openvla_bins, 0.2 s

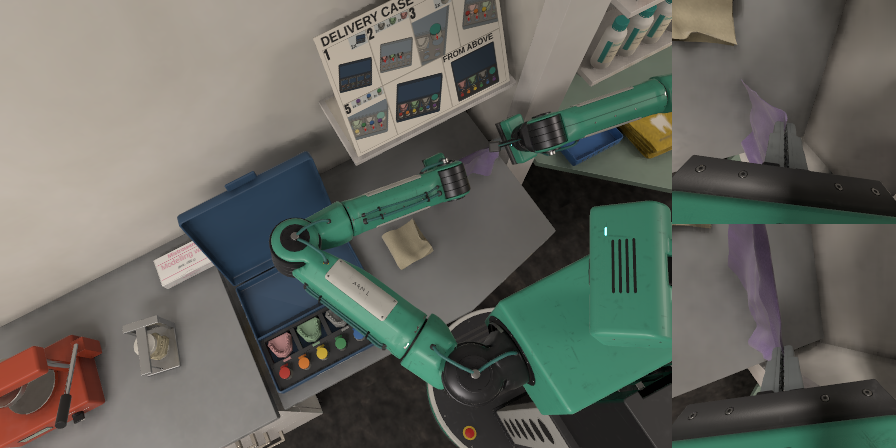R 417 -209 1266, -22 -4 97, -44 -89 -13, 3. L 256 -128 1258, 3 -16 99, -44 -89 -14, 2. Base. Camera 1365, -14 -37 -92

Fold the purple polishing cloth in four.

135 141 132 125 130 128 6 134 141 132 124 130 127 2 128 128 128
